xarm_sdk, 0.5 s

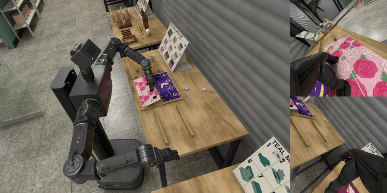R 470 -420 198, 0 0 -100, 82 57 0, 81, tips 13 -10 103, 18 89 104, 3 89 105, -11 90 102, -24 88 86. L 362 291 22, 1 -2 -100, -32 95 -2, 34, tips 12 -16 104, 20 -66 106, 5 -59 104, -9 -36 47, -19 -36 42. Base. Camera 499 -860 1065, -12 71 -70, 99 4 -13
right.set_servo_cartesian([469.6, -420.5, 197.7, 180.0, -0.1, 124.4])
right.set_gripper_position(850)
right.move_thumb(12.6, -10.3, 103.3)
right.move_index(17.7, 89.0, 104.3)
right.move_middle(3.3, 89.5, 105.3)
right.move_ring(-10.5, 89.9, 102.2)
right.move_little(-23.7, 87.9, 85.8)
left.set_servo_cartesian([362.2, 291.2, 22.2, -178.6, 0.0, -161.2])
left.set_gripper_position(360)
left.move_thumb(12.5, -15.7, 104.1)
left.move_index(19.8, -65.6, 105.5)
left.move_middle(5.5, -59.2, 104.2)
left.move_ring(-8.5, -36.3, 46.9)
left.move_little(-18.7, -35.6, 42.3)
base.move(0.0, 0.0, 0.0)

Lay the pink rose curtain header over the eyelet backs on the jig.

left.set_servo_cartesian([363.9, 290.8, 22.1, -178.6, -0.1, -161.6])
left.set_gripper_position(581)
left.move_thumb(12.3, -4.1, 104.1)
left.move_index(19.9, -77.2, 105.4)
left.move_middle(5.5, -72.9, 105.2)
left.move_ring(-8.5, -36.3, 49.9)
left.move_little(-18.7, -34.6, 44.3)
